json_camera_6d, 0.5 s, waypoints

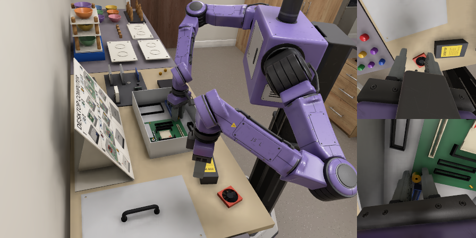R -4 -11 1156, -8 78 63, -73 39 -57, 24. L 60 137 750, -8 78 63, 18 -61 78, 40. Base. Camera 740, 8 -78 -62
{"right": {"position": [-0.004, -0.011, 1.156], "rotation": [0.682, 0.499, -0.534, -0.727, 0.385, -0.569], "gripper": 0.024}, "left": {"position": [0.060, 0.137, 0.750], "rotation": [-0.980, -0.176, 0.091, 0.181, -0.605, 0.775], "gripper": 0.040}, "base": [0.000, 0.000, 0.000]}

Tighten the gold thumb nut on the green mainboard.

{"right": {"position": [-0.004, -0.011, 1.155], "rotation": [0.997, 0.059, 0.053, 0.004, 0.629, -0.778], "gripper": 0.024}, "left": {"position": [0.060, 0.137, 0.750], "rotation": [-0.980, -0.177, 0.092, 0.183, -0.606, 0.774], "gripper": 0.040}, "base": [0.000, 0.000, 0.000]}
